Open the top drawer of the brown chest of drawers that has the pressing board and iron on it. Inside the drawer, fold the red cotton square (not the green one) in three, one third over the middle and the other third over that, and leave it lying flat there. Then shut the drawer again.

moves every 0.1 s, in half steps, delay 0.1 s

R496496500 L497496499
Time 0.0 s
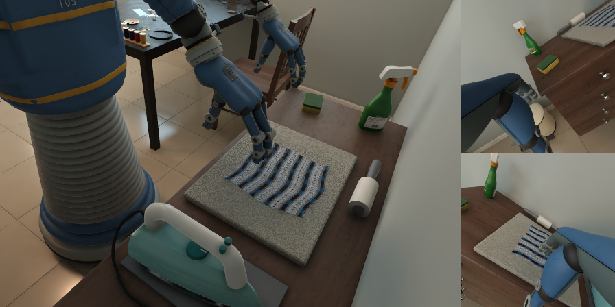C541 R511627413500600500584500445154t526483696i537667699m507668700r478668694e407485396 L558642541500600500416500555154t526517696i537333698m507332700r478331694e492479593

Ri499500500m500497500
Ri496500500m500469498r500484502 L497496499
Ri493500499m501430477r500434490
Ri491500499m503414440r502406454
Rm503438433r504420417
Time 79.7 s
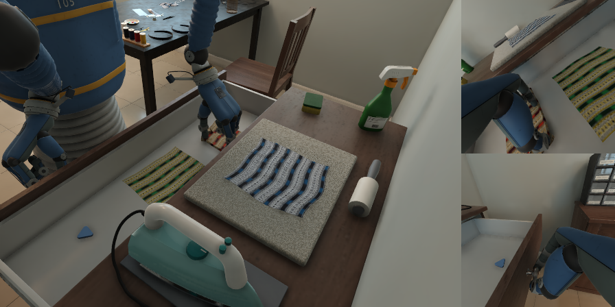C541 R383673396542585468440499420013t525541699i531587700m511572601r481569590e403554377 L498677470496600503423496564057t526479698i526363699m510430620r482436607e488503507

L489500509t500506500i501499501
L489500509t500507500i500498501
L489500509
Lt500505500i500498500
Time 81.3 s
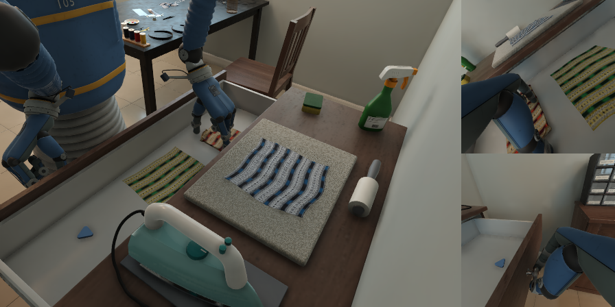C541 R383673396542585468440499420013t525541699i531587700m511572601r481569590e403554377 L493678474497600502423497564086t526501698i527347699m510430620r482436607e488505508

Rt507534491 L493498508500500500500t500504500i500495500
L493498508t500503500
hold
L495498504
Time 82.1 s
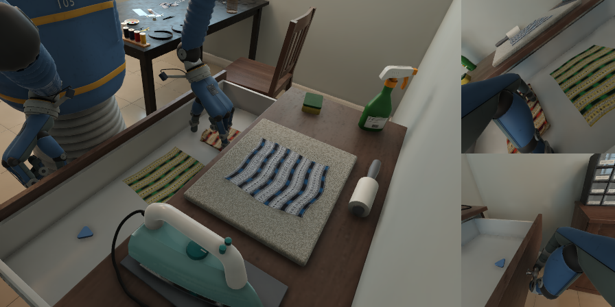C541 R383673396542585468440499420013t525541699i531587700m511572601r481569590e403554377 L492678475498600502423497564095t526506698i527341700m510430620r482436607e489505508

Li500503500
L498490501
L499480503t500496500i500503500
L500468504t500487500i500510500
L501462508t500487500i500511500
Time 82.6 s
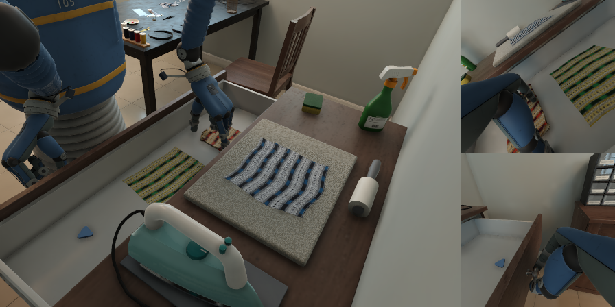C541 R383673396542585468440499420013t525541699i531587700m511572601r481569590e403554377 L492677475498600502423497564092t526505698i527345700m510430620r482436607e488504508

L509464520499496498500t500488500i500511500
L517470532499494498500t500488500i500511500
L524478548498490496500t500489500i500511500e522490540
L530482561497488497500t500490500i500511500e530494552
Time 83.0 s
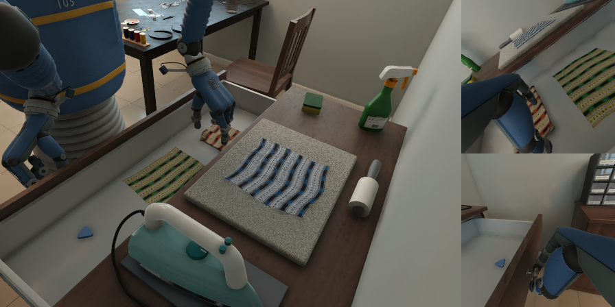C541 R383673396542585468440499420013t525541699i531587700m511572601r481569590e403554377 L493672477498600502422498563069t526489698i527359700m510430620r482436607e488499510

L535484570497486497500t500490500i500511500e532498558
L539484572497486497500t500499500i500501500e528498558
L537484573498486496500t500495500i500505500m500500497r500500497e526498558
L535484570498486495500t500498500m500499500r500499500e524498555
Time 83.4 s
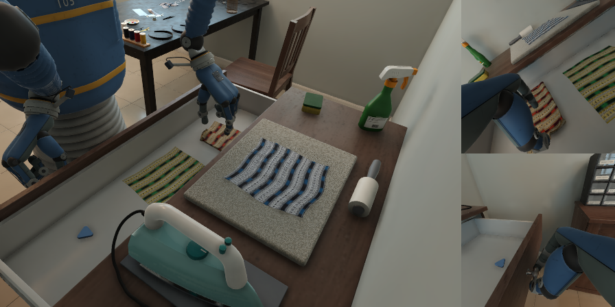C541 R383673396542585468440499420013t525541699i531587700m511572601r481569590e403554377 L498670486500600500418500558051t526478698i527372700m510430620r482436607e492498518

L532486562498488496500m500500501r500500501e521496547
L527488556498490496500t500496500i500505500m500500501r500500501
L521490543499492498500t500499500i500501500m500500501
L515492533499494498500
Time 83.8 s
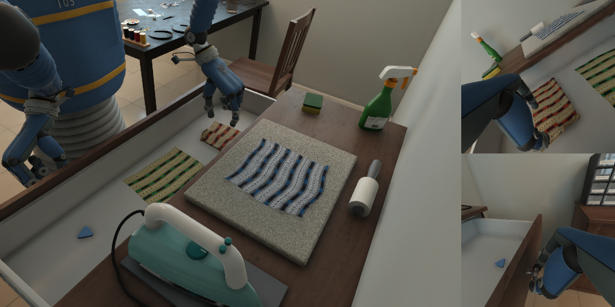C541 R383673396542585468440499420013t525541699i531588700m511572601r481569590e403554377 L503668496502600498415502552047t526476698i527375700m510430619r482435607e496498527

L509494520
hold
hold
hold
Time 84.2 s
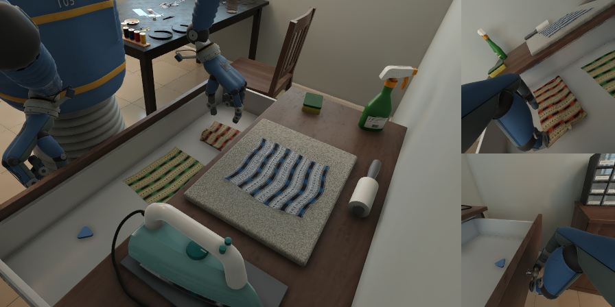C541 R383673396542585468440499420013t525541699i531588700m511572601r481569590e403554377 L505667500502600498414503550047t526475698i527375700m510430620r482435606e497497530

hold
L500518504502500499500
L502538505
L503552507
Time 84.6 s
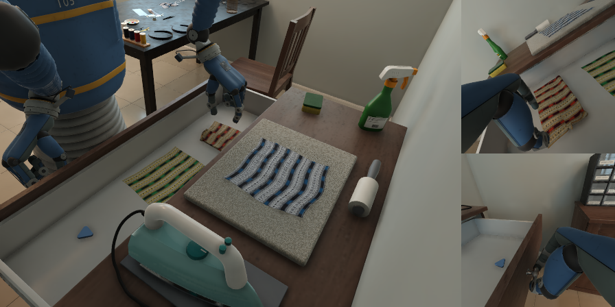C541 R383673396542585468440499420013t525541699i531588700m511572601r481569590e403553377 L506668500502600498413503550047t526475698i527375700m510430620r482435606e497498530

L502552505502502499500
L500544504
L497536503
L496524502
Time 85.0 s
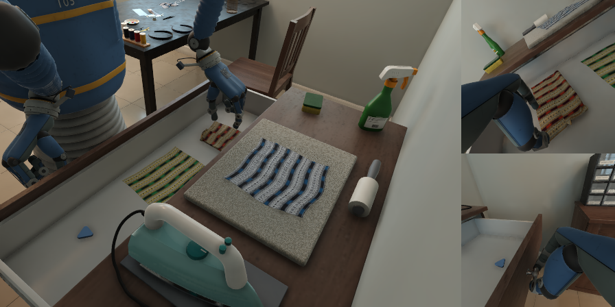C541 R383673396542585468440499420013t525541699i531588700m511572601r481569590e403553377 L507676501502600499414502551047t526475698i527375700m510430620r482435606e499505528

hold
Lt500497500i499503500
L498506501t501496500i500504499m500500499
Lt501490500i501509499m500500495r500500496
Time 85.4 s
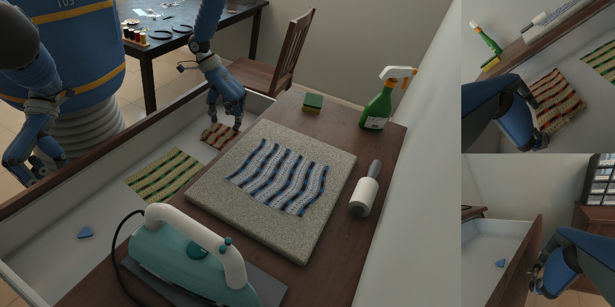C541 R383673396542585468440499420013t525541699i531587700m511572601r481569590e403553377 L506678501501600500414501551046t526475698i527376700m510430620r482435606e499507528

Lt501489499i501509499m500501495r500500495
Lt501490499m500501495r500500495
Lt501485498i500509499m501500495r500500495
L502504499t501486499i500510499m501500495r500500495
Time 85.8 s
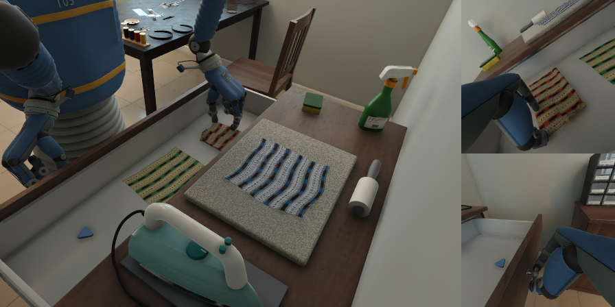C541 R383673396542585468440499420013t525541699i531587700m511572601r481569590e403553377 L506678501501600500414500551036t526470697i528385699m510431615r482435601e499507528

L502504499t501488499m500500495r500499496
Lm500500495r500499496
Lt500505502i499493502m499499509r500501509
L502504499t500505502i499494502m500499512r500501511
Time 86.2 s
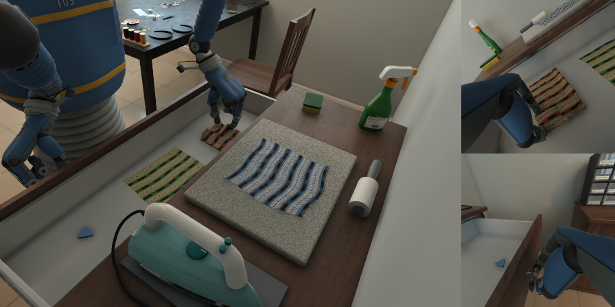C541 R383673396542585468440499420013t525541699i531587700m511572601r481569590e403553377 L506678501501600500414501551021t526459697i528394698m511431608r482434596e499507528

Lt500500501i500499501m500499510r500500508
Ri505466484 Lt501494499i501509498m500499499r500499498
L498506501t501488498i502514497m500501495r500500495
Lt502485497i502514497m500501495r500500495
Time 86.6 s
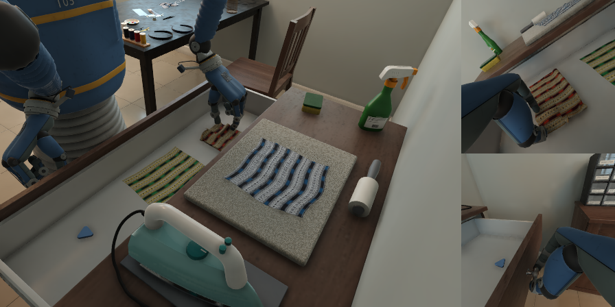C541 R383673396542585468440499420013t525541699i531587700m511572601r481569590e403553377 L507678501501600500414501551024t526461698i528391699m511430618r482435605e499507528

Lt501487498m500500495r500500495
L502504499t501490498i501506499m500500495r500499495
Lm500500495r500499496
Lt500494499i500503500m500500495r500499496
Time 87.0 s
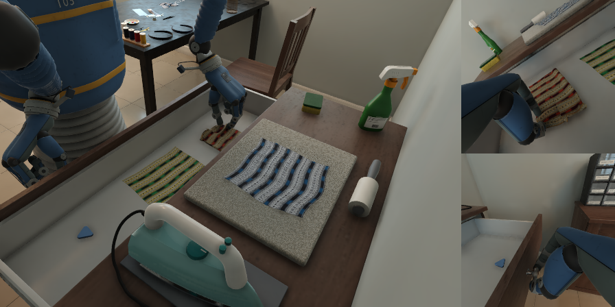C541 R383673396542585468440499420013t525541699i531587700m511572601r481569590e403553377 L507678501502600500414502551005t527449695i530405697m511430611r482435598e499508528

L500500500i500503500m500500495r500499496
Lt500495500i500503500m500500495r500499496
L502500499t500495500i500504500m500499496r500499497
Lt500495500m500498497r500498498
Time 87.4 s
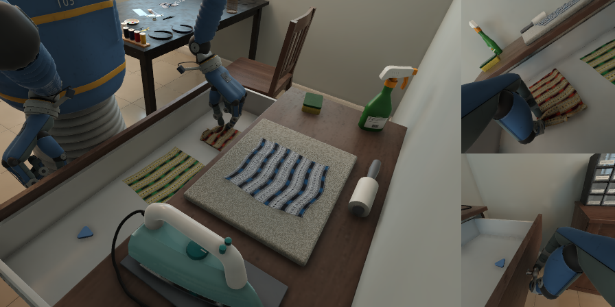C541 R383673396542585468440499420013t525541699i531587700m511572601r481569590e403553377 L507678501502600499414502551000t527444695i530409696m511430604r482433592e499508528

Lt500495499i500504499m500498498
Lt500495499i500504499
L500500500i500504499
Lt500497500i500503500
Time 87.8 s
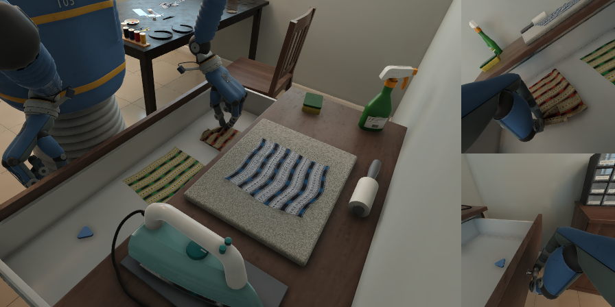C541 R383673396542585468440499420013t525541699i531587700m511572601r481569590e403553377 L507679500502600499414502551000t527438694i531413696m511428601r482431590e499508528

L500498500t500497500
L500498500t500497500i500503500
Lt500496499i500504499
L502498499t501495499i501504499
Lt500495499
hold
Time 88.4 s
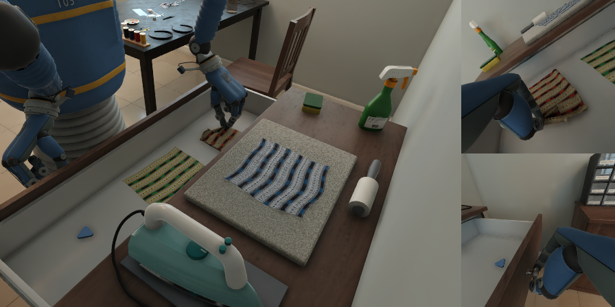C541 R383673396542585468440499420013t525541699i531587700m511572601r481569590e403553377 L507678500502600499414502551000t527436695i531416697m511428601r482431590e499508528

L500496500i500504499
Li500505499
L498494501t501495499
L498494501t501494498i501506498
L498494501i501506498
L498494501t501493498i501506498
L498494501
L498494501
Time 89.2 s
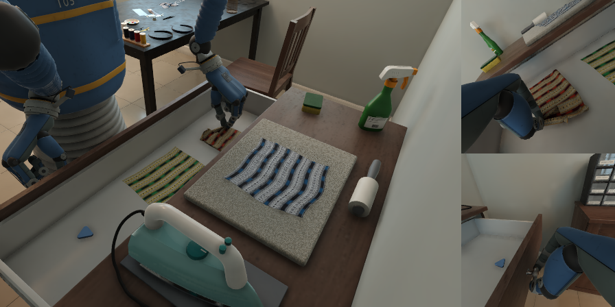C541 R383673396542585468440499420013t525541699i531587700m511572601r481569590e403553377 L508678500503600499414503551000t527436695i531415697m511428601r482431590e499508528

L498492501
L498492501
L498490501i501507498
Rt507533491 L497486499
